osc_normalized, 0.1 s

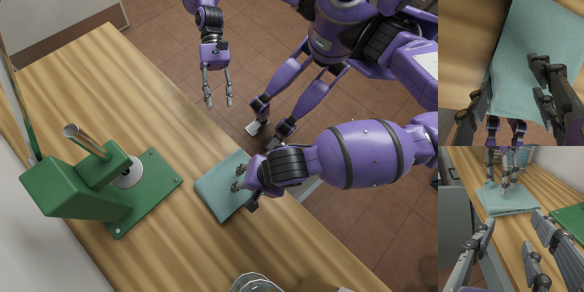R 565 -61 1016, 53 75 -41, 82 -58 0, 50. L 672 180 952, 5 -11 -99, 46 -88 13, 61. Camera 855 180 1605, -29 -21 -93, -71 70 7

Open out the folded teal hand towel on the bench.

[0.000, 0.000, 0.000, 0.000, 0.000, 0.000, 0.22, -0.006, -0.001, 0.020, -0.016, -0.013, 0.001, 0.05]
